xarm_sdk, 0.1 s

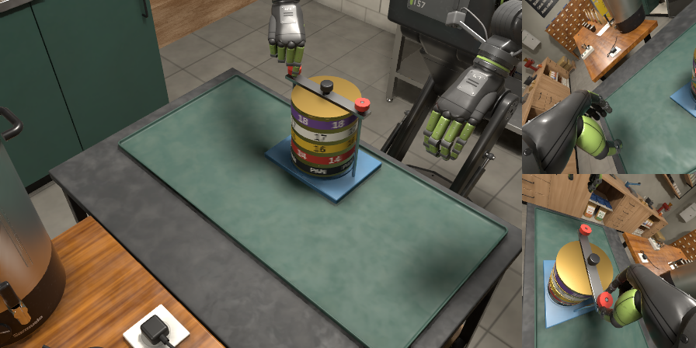R 517 -83 237, 0 -1 -100, 66 75 -1, 14, tips 14 26 124, 15 64 125, 7 45 63, -10 43 56, -22 42 51. L 522 299 263, 0 0 -100, -100 6 0, 53, tips 15 -13 124, 21 -81 125, 4 -80 125, -13 -80 122, -27 -83 110. Camera 1241 614 899, -47 -54 -70, -73 68 -3
right.set_servo_cartesian([516.7, -83.4, 236.8, -179.6, 0.2, 138.7])
right.set_gripper_position(123)
right.move_thumb(14.1, 25.6, 124.4)
right.move_index(15.1, 64.0, 125.3)
right.move_middle(6.6, 44.9, 62.5)
right.move_ring(-10.2, 42.6, 56.2)
right.move_little(-22.0, 42.0, 51.3)
left.set_servo_cartesian([521.7, 298.5, 262.8, -179.9, 0.2, -93.7])
left.set_gripper_position(467)
left.move_thumb(15.1, -12.7, 123.9)
left.move_index(20.7, -80.7, 125.4)
left.move_middle(4.4, -80.2, 125.3)
left.move_ring(-12.9, -80.3, 121.8)
left.move_little(-27.1, -82.5, 109.6)

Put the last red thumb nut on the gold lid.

right.set_servo_cartesian([518.2, -84.2, 236.3, -180.0, 0.4, 119.1])
right.set_gripper_position(0)
right.move_thumb(16.1, 40.2, 120.2)
right.move_index(17.1, 50.2, 121.2)
right.move_middle(6.6, 44.4, 62.8)
right.move_ring(-10.4, 42.9, 56.1)
right.move_little(-21.4, 41.2, 51.4)
left.set_servo_cartesian([521.2, 299.1, 263.0, -179.8, 0.2, -93.7])
left.set_gripper_position(466)
left.move_thumb(15.2, -12.1, 124.0)
left.move_index(20.7, -80.5, 125.4)
left.move_ring(-12.9, -80.5, 121.8)
